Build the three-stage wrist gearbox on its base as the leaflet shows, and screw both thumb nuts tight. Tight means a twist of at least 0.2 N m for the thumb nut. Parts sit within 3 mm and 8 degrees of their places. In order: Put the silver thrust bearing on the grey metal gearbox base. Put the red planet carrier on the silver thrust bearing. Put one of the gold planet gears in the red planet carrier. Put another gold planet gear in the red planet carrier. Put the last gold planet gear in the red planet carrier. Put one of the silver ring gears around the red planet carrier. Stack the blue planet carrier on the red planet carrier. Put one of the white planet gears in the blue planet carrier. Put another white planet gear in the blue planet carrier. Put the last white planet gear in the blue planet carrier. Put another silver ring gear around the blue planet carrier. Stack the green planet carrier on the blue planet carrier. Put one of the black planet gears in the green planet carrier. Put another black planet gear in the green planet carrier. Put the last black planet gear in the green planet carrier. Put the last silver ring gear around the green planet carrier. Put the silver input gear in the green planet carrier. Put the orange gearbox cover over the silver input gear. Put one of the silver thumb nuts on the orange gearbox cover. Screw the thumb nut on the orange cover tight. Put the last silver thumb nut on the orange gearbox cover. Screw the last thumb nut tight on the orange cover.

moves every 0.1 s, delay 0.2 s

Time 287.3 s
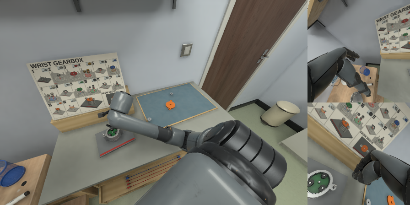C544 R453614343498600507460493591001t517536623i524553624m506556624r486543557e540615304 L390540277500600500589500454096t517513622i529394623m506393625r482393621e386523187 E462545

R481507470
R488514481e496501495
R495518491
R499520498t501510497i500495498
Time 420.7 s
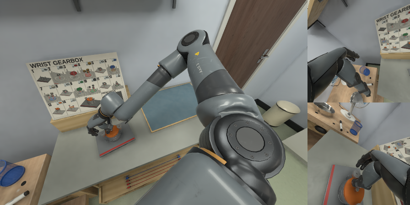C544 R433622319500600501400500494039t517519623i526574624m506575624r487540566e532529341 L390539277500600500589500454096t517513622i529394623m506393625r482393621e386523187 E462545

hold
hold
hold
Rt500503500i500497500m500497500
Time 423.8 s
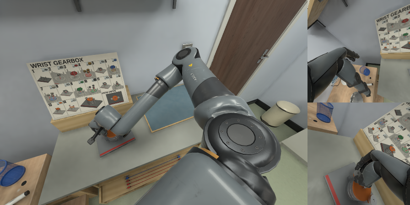C544 R432624320500600501416499554016t514529623i525561625m506563624r486543556e530542343 L390539278500600500589500454096t517513622i529394623m506393625r482393621e386523187 E462545

R500500501500528500500
R500499501500527500500
R501499501500527500500e479508495
R501500501501527500500
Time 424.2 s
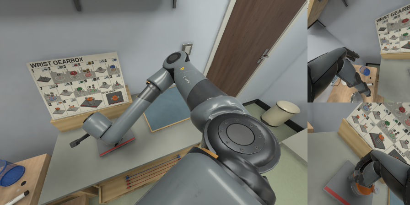C544 R432624320499600501445499584016t514529623i525561625m506563624r486543556e522545342 L390539277500600500589500454096t517513622i529394623m506393625r482393621e386523187 E462545

R501500501501526500500t510531487e477508493
R501499501500520499500
R501499501500513499500
R501500501500510500500
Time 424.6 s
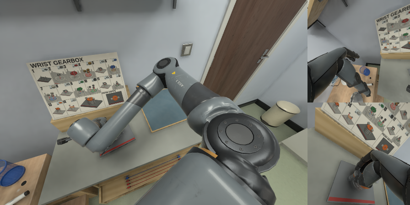C544 R432624320499600501481498598016t513529623i525561624m506563624r486543556e513549340 L390539278500600500589500454096t517513622i529394623m506393625r482393621e386523187 E462545

R502500500500510500500t512531487i499484494
R502499500500510500500
R501499500500509500500
R501500500500499500500
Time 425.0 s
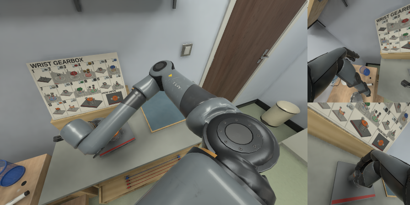C544 R432624320499600501496499600016t513529623i525561625m506563624r486543556e509551338 L390539277500600500589500454096t517513622i529394623m506393625r482393621e386523187 E462545

hold
Rt512531487
hold
hold
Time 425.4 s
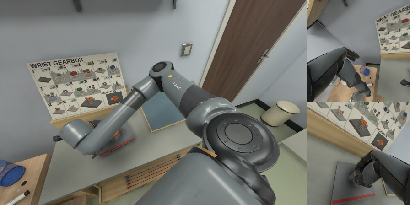C544 R432624320500600501496498600016t515529623i525561625m506563624r486543556e509552338 L390539277500600500589500454096t517513622i529394623m506393625r482393621e386523187 E462545

Rt510527490i499485495m500487495
Rt504512497i499494498m500494498
Rt500499500i500501500m500501500
Rt500499500
Rt500499500i500502500m500502500
Rt501499500i500502500m500502500
Rt501497500i500504500m500505500r500500501
Rt502492500i501510499m500508500r500499505
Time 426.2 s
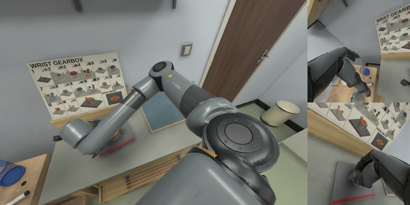C544 R432624320500600501496498600021t514526623i525563625m506565624r486543556e509552338 L390539277500600500589500454096t517513622i529394623m506393625r482393621e386523187 E462545

Rt502494500m500506500
Rt501497500i501506500r500499505
Ri500501500r500499505
Rr500499505
